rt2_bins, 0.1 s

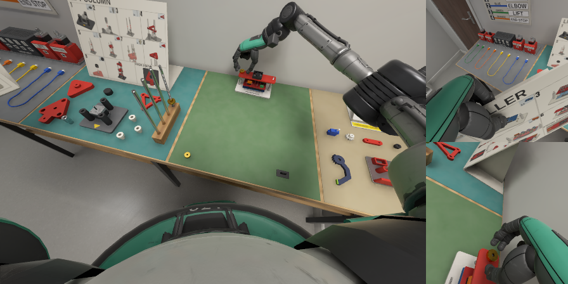R 659 -195 939, 3 4 -100, 56 83 4, 31, tips 15 24 124, 24 70 126, 6 70 125, -10 40 66, -22 39 60. L 344 625 1323, 7 -27 -96, -79 -60 11, 0, tips 15 -35 125, 21 -47 125, 4 -47 124, -12 -48 121, -27 -48 109. Base. Head -6 56. Camera 108 -7 1314, 48 -6 -87, -10 -99 1

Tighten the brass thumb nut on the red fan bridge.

0 128 128 126 129 128 139 171 128 128 128 128 128 128 128 128 128 128 128 128 128 128 128 128 128 128 128 128 128 254 128 128 128 128 128 128 128 128 128 128 128 128 128 128 128 128 128 128 128 128
